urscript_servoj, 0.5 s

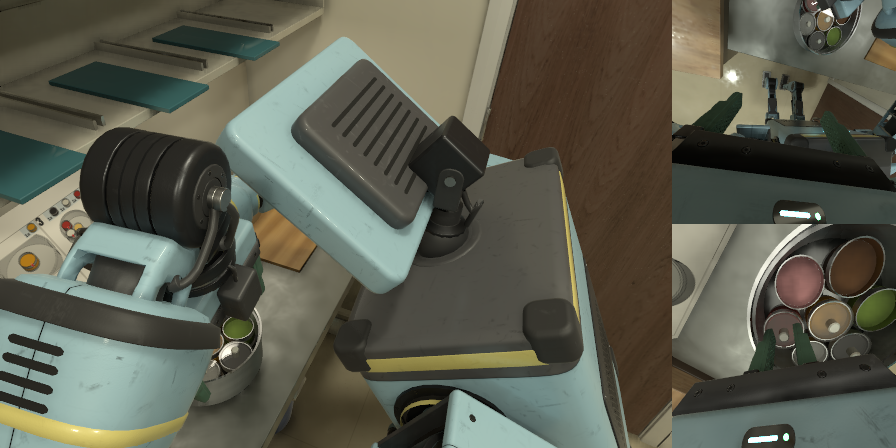R joints 127 -6 -94 68 98 -88 108, 512 102 920, 0 0 -100, -57 -82 0, 26. L joints 144 50 -53 115 -43 115 -93, 308 218 1206, 0 -21 -98, -2 -98 21, 110. Torso joints 364. Base. Camera 129 464 1582, 22 -75 -63, -95 -31 4
servoj([2.2158, -0.1121, -1.6362, 1.1823, 1.7086, -1.5405, 1.8898]) # right
rq_move(196) # right
servoj([2.5098, 0.8712, -0.9240, 2.0152, -0.7535, 2.0128, -1.6283]) # left
rq_move(0) # left
set_torso([0.364])
set_base([0.000, 0.000, 0.0000])

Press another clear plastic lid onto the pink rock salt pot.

servoj([2.2817, -0.0940, -1.6125, 1.1942, 1.7609, -1.5808, 1.8870]) # right
rq_move(182) # right
servoj([2.5106, 0.8699, -0.9244, 2.0144, -0.7536, 2.0130, -1.6276]) # left
set_base([0.000, 0.000, -0.0001])
